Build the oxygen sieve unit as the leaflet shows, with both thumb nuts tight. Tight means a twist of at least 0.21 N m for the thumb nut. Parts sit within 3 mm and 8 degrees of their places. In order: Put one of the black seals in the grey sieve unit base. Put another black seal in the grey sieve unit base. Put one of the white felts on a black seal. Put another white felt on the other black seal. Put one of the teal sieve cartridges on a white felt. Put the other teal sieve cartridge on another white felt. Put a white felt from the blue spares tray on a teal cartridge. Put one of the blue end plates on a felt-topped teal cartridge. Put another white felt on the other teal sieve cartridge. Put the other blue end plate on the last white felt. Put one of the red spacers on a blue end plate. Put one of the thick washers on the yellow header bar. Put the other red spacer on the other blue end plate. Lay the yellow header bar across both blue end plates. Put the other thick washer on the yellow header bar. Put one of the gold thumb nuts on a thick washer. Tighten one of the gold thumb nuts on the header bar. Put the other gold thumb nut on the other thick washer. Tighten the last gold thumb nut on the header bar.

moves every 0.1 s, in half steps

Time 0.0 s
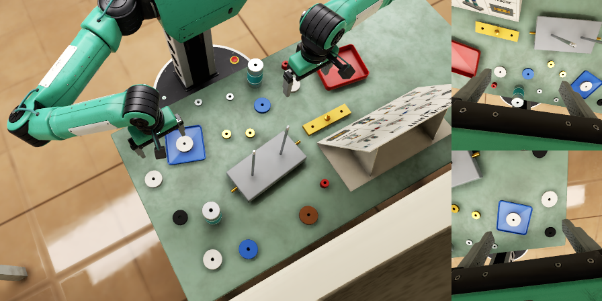C569 R443726341500600500414500450110e360711353 L539708374500600500414500450110e597686440

R499498503 L499498503
B495500500
B483500500
B467500499
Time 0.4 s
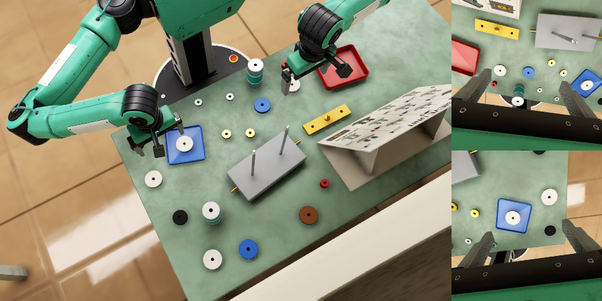C569 R443727342500600501414500450110e359711355 L538709376500600501414500450110e595686442

B454500499
L498494511 B446500499
B445500499
R504500499 B449500499
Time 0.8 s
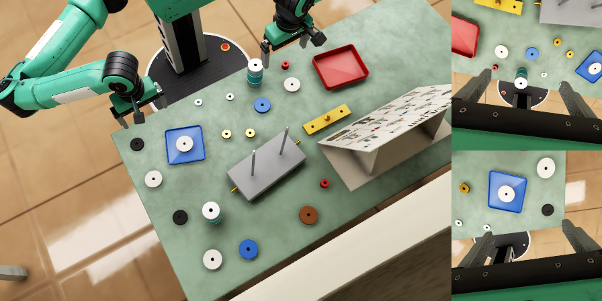C569 R429726365500600500413500450110e347711374 L525708398500600500413500450110e585686460

B459500499
B474500500
R503500498
hold
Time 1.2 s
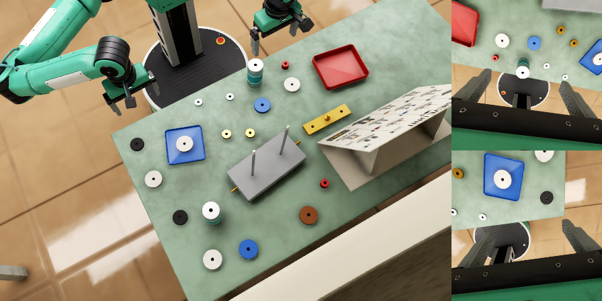C569 R424726373500600500413500450110e342711384 L521708406500600500413500450110e578686470

hold
hold
hold
hold
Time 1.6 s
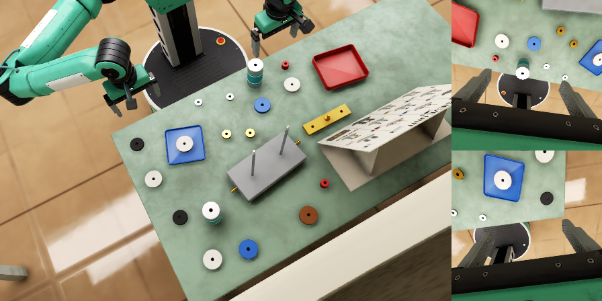C569 R425726372500600500413500450110e342711384 L521708405500600500413500450110e579686470

hold
hold
hold
hold
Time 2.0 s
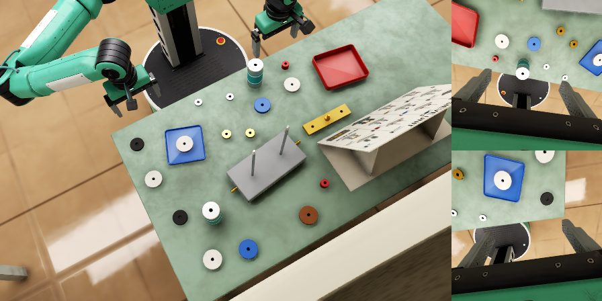C569 R425726372500600500413500450110e342711384 L521709405500600500413500450110e579686470

R501502494497500499460
R503510483495500496460e493494504
R506518469491498494461e488488508
R510522457487498492500e484486508
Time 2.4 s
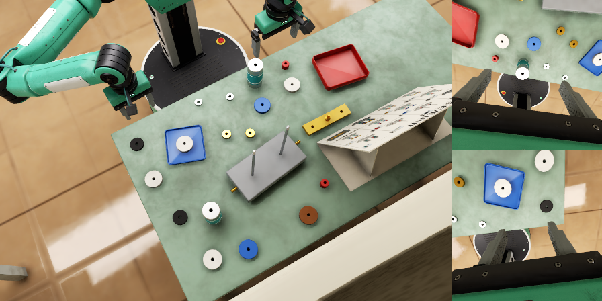C569 R426728368502600497414500450066e340709385 L521708405500600500413500450110e579686470

R516532441483496490500e490492507
R520540426481496489500e493506504
R522544418478496486500
R522546418478496486500
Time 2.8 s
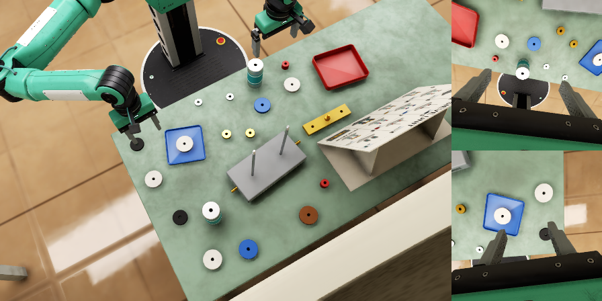C569 R429737353510598484415501447066e338710386 L521708405500600500413500450110e579686470

R521544421477496487500
R522544422477496487500
R522546425478496486500
R522548425478496486500
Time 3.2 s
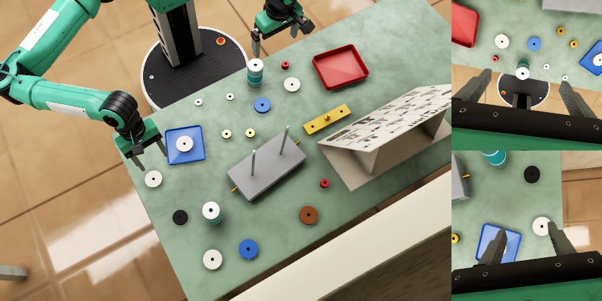C569 R434748334521593469417500444066e338714387 L521708405500600500413500450110e579686470

R524552428479494487500
R526554432481494486500
R530554434481496486500
R531554435481496486500
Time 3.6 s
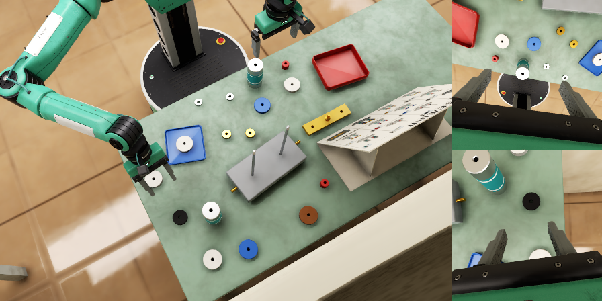C569 R439760319531585458419500441066e340720386 L521708405500600500413500450110e579686470

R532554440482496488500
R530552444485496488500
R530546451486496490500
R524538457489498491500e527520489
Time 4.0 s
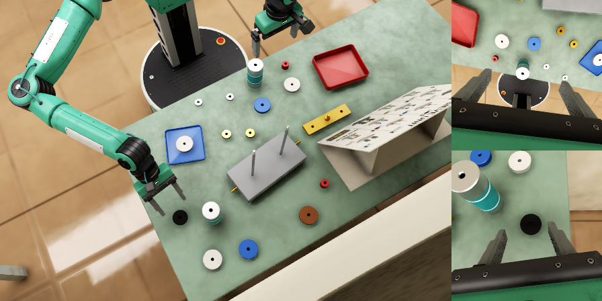C569 R445771307538578451421500439066e345726385 L521708405500600500413500450110e579686470

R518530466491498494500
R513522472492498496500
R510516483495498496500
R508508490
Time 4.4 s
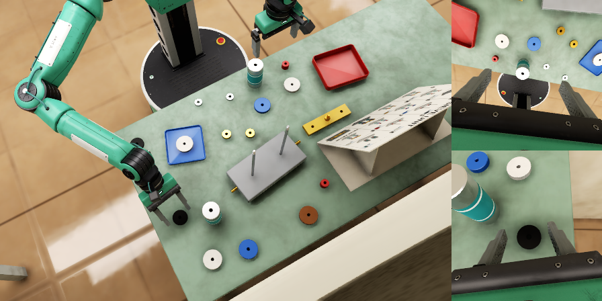C569 R448776301541575448422500438066e348728383 L521708405500600500413500450110e579686470

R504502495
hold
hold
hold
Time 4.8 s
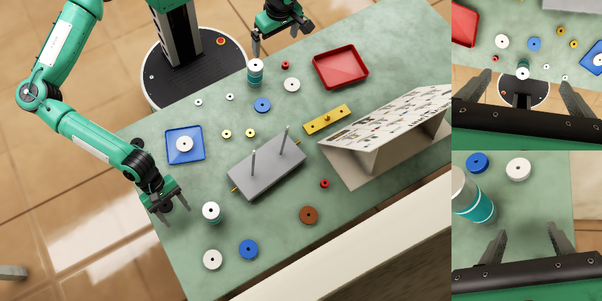C569 R448776300541575448422500438066e349729383 L521708405500600500413500450110e579686470

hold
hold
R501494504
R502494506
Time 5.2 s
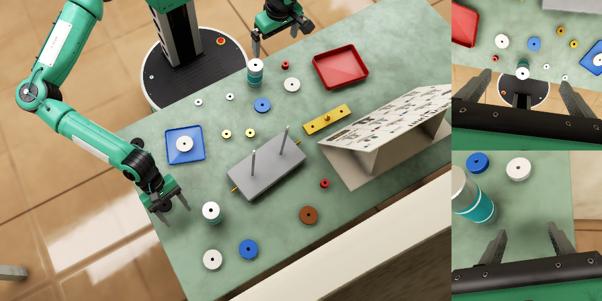C569 R448776301541575448422500438066e349729383 L521708405500600500413500450110e579686470

hold
hold
hold
R497498507499500498500
R492498510
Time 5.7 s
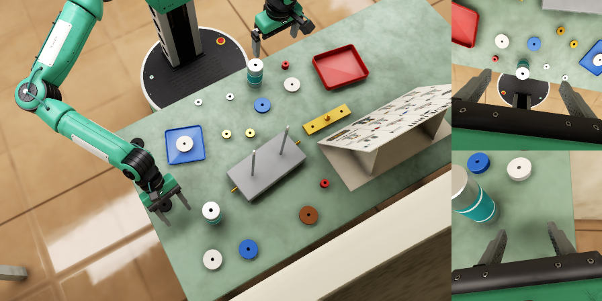C569 R448776301542574448422500438066e348729383 L521709405500600500413500450110e579686470

R486498515
R481500518
R475502524
R473502528
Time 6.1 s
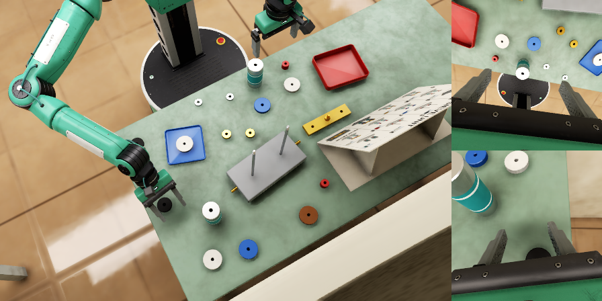C569 R443776305542574447422500438066e344728386 L521708405500600500413500450110e579686470

R469502529
R469504529
R471506525
R476510518
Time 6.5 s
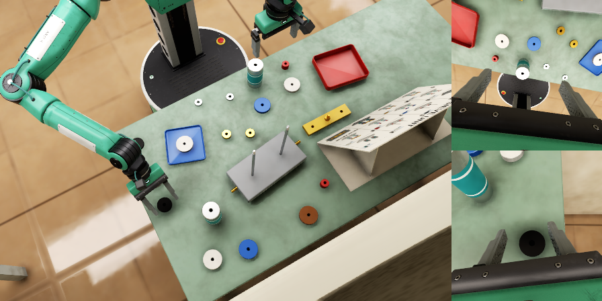C569 R437778310542574447422500438066e337726390 L521708405500600500413500450110e579686470

R483518511
R493520507
R498518504
R499514503
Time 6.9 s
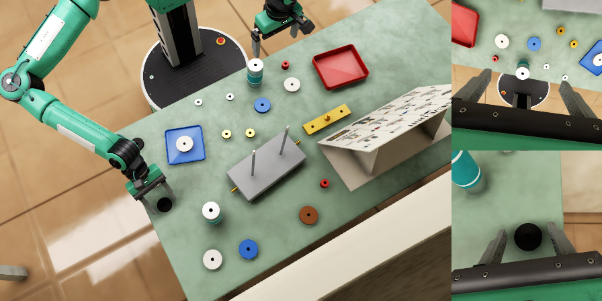C569 R435782311542574447422500438066e335727391 L521708405500600500413500450110e579686470

R501510502
R501504502
hold
R499498503
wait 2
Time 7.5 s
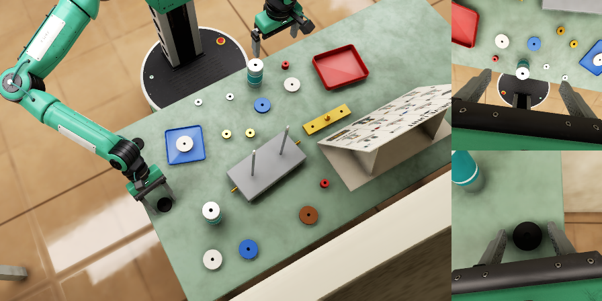C569 R435784311542574447422500438066e335728391 L521708405500600500413500450110e579686470

R503500501498502501500
R503504501
R504504502
hold
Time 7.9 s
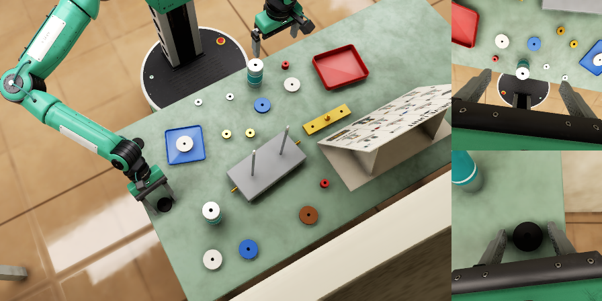C569 R435785311541574447421500439066e336728391 L521708405500600500413500450110e579686470

hold
hold
R499496503500500500460
R499496503500500500460
R499496503500500500460
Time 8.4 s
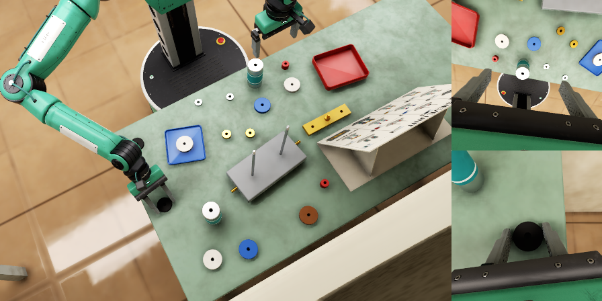C569 R435785311541574447421500439046e336728391 L521708405500600500413500450110e579686470

R501498502500500500490
R501498502500500500490
R501496502500500500490
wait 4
R501490502
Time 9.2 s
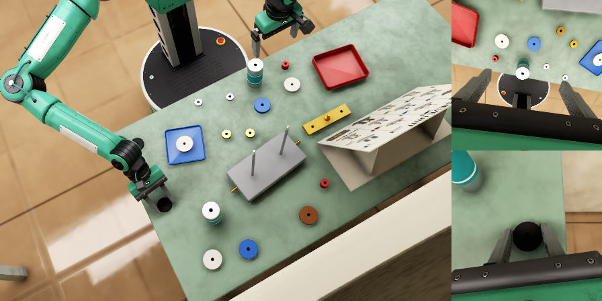C569 R435785311541574447421500439046e336728391 L521708405500600500413500450110e579686470

R502478503
R501462504
R502450506
R500434507
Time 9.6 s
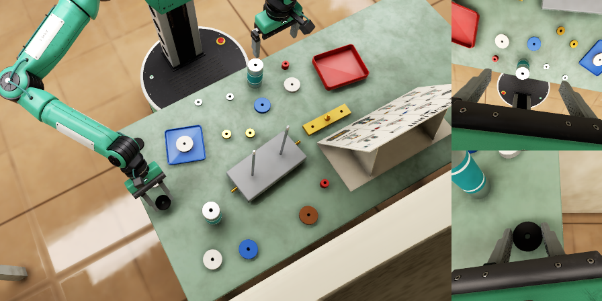C569 R436777312541574447421500439046e335726391 L521708405500600500413500450110e579686470

R502420506
R505412504
R513414501
R527422504
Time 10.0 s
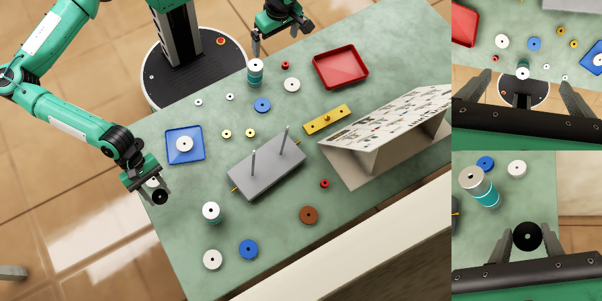C569 R437759312541574447421500438046e335722390 L521708405500600500413500450110e579686470

R536428507
R546434515
R554436519
R561436522
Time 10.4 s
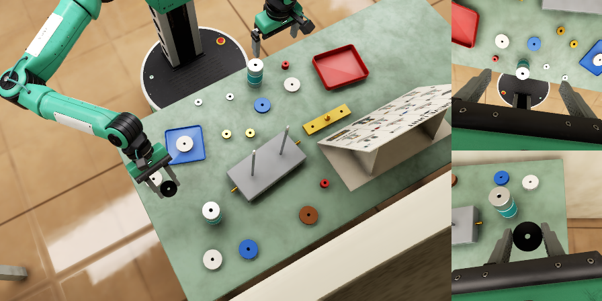C569 R447746314541574447421500439046e341720386 L521708405500600500413500450110e579686470

R563438522
R565442521e555484467
R568444522
R569442521
